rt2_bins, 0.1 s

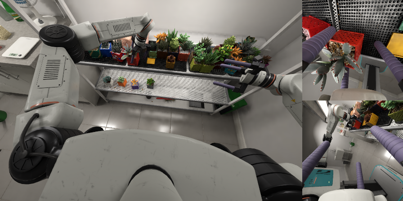R 505 -298 208, 37 91 -18, 85 -41 -33, 116. L 706 201 53, 1 34 -94, 24 -91 -33, 110. Camera 115 6 606, 41 6 -91, 13 -99 0

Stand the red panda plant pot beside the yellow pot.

0 128 128 128 128 128 128 0 128 128 128 128 128 128 13
